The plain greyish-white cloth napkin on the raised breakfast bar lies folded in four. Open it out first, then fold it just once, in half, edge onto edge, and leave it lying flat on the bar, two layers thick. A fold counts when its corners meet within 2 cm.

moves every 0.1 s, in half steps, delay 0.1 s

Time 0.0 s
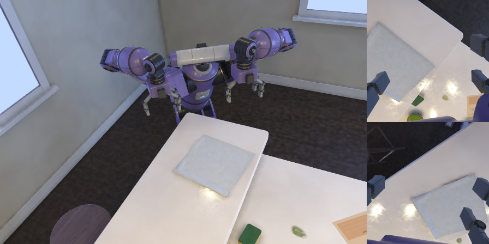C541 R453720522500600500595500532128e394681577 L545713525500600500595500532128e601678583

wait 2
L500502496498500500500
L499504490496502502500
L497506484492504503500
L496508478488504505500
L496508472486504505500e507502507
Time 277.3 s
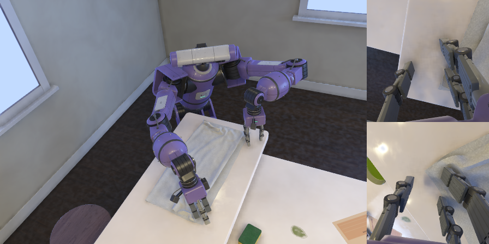C541 R492768413525593474472533590050e448729507 L560770517505600496400505499051e619716575

L505500510
hold
hold
L500502500
hold
hold
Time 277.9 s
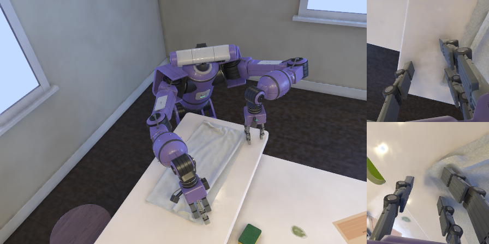C541 R492768413525593474472533590050e448729507 L560770519505600497400505499051e620716577

hold
hold
L500502498
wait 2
L500494498500500500460
L498484496500502500460
L491478487500506504460e492486495
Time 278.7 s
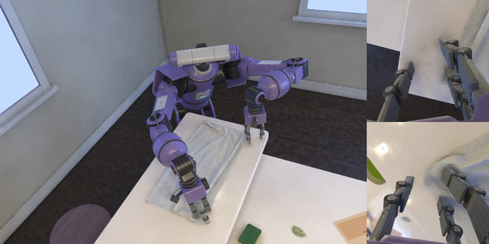C541 R492768413524593474472533590050e448729507 L560769519505600497400505500051e620715576

L484476477501510508500
L473480466505516514500
L465486457505522518460
L460490451504524522470
L458490448506526525500
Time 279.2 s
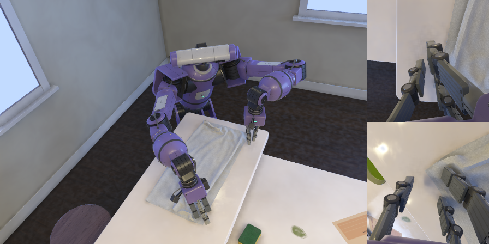C541 R492768413524593473472533590050e448729507 L554764511493600501401493514001e616715572

L456496444506526523500
L457502438506524523500
L457508430506524523500
L460510427506522521500
L463514431507520519500
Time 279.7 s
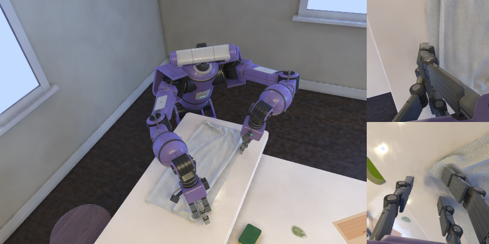C541 R492768413524593473472533590050e448729507 L542764494473595512411470535000e605722558

L467512437505518516500
L476510452503514512500
L484506469501508508500
hold
L498500496
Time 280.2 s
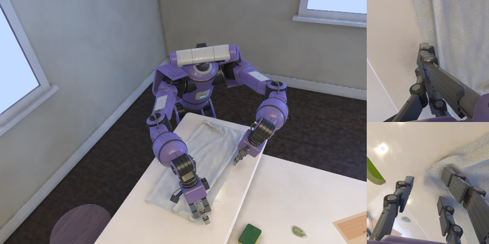C541 R492768413524593474472533590050e448729507 L535766481463590521421457544000e587727546

hold
L500500500500500500500
hold
hold
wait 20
L491504487498500496500
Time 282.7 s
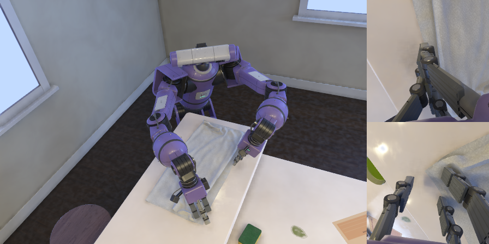C541 R492768413524593474472533590050e448729507 L535766481463591521421458544000e587727546

L480506476497500492500
L471508468495500490500
L469510463493500489500
L473512466493500487500
L474512472493500487500
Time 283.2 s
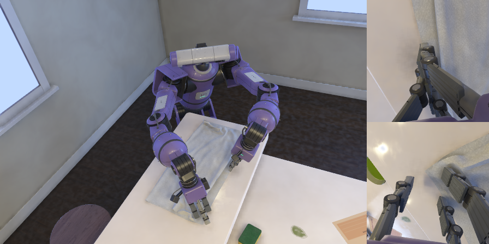C541 R492768413524593474472533590050e449729507 L529768474470594517418466546000e577725542

L475512482493500489500
L479514490493500491500
L482512497495500494500
L482510501496500496500
L482504505
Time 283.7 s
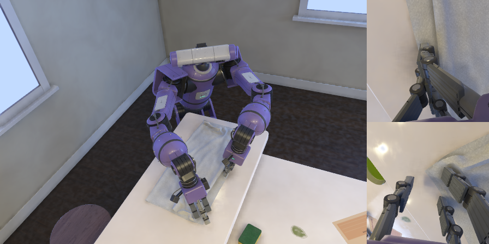C541 R492768413524593474472533590050e448729507 L522772471479597512416475548000e569724540

L479500508502500502500
L481496509504500506500
L481496509504500506500
L483494511504500506500
L481492511504500506500
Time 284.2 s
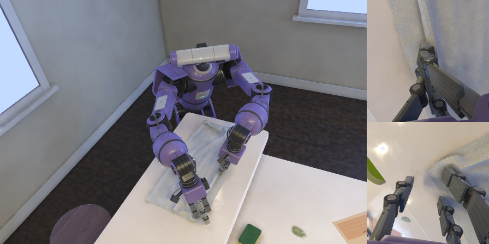C541 R492768413524593474472533590050e448729507 L518771473475596514416472547000e569725540

L481494509
L481496509
L481498511
L483500509
L487502507
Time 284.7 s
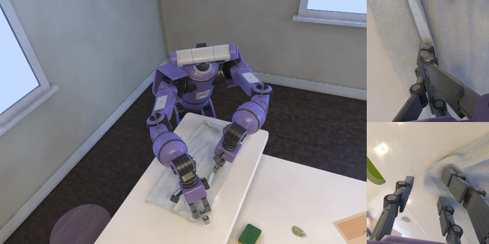C541 R492768413524593474472533590050e448729507 L513770476473595515417470547000e569725540

L492502505
L496502502
hold
R500502498
hold
L502498500
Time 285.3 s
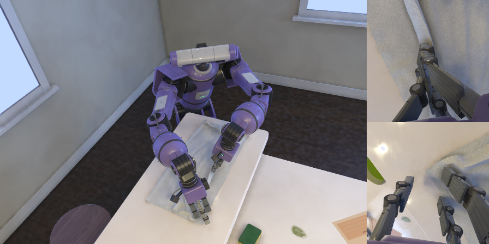C541 R492768413524593474472533590050e449729507 L511770477473595515417469547000e569725540

L504490498502500502500
L510480495
L525476490503500508500
L539478487507500515500
L552484482511500517500
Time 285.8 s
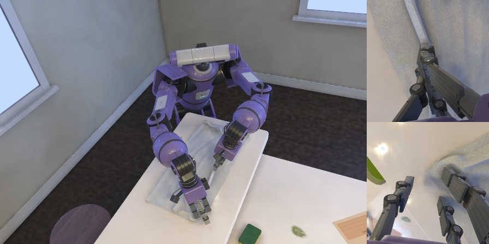C541 R492768413524593474472533590050e449729507 L514766476470594516418466546000e569724540

L554490480511500519500
L541494483509500515500
L527498490507500511500
L512498495
hold
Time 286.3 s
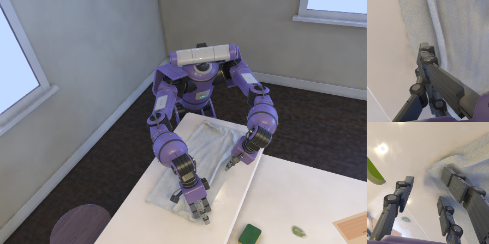C541 R492768413524593474472533590050e449729507 L526763472457587524424450542000e565725539

hold
hold
hold
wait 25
L498500500500500500536
L490498499495500492500
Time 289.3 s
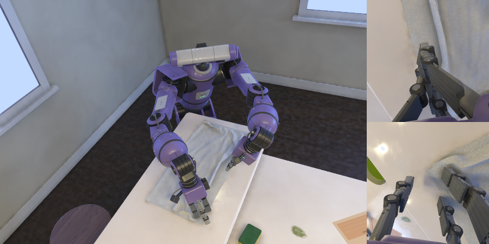C541 R492768413524593474472533590050e449729507 L526763472457587525424450542000e564725538

L484498499489500483500
L478496500488500477500
L474496500486500473500
L472496500484500471500
L472494500482500470500
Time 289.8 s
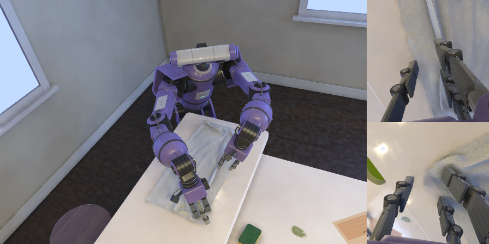C541 R492768413524593474472533590050e449729507 L521763472472595516418467546036e566721539

L472496500482500470500
L472496500484500473500
L470504500490500479500
L470510502493500485500
L474518504
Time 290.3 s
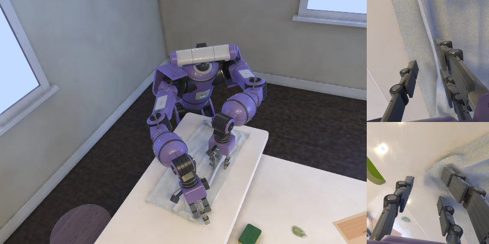C541 R492768413524593474472533590050e449729507 L513762472497600502413496549036e561715540

L478522504
L488528503
L496528500
L500522500
L500514500
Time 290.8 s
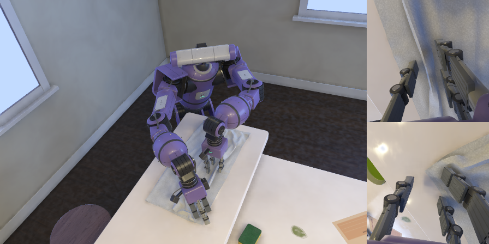C541 R492768413524593474472533590050e449729507 L509768473500600500413500549036e559717539

L500506498
hold
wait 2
L500500500500500500464
hold
hold
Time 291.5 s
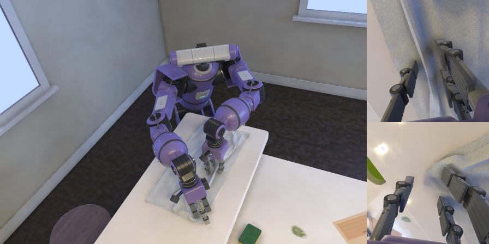C541 R492768413524593474472533590050e449729507 L509770473500600500413500549036e560718539

hold
hold
hold
hold
hold
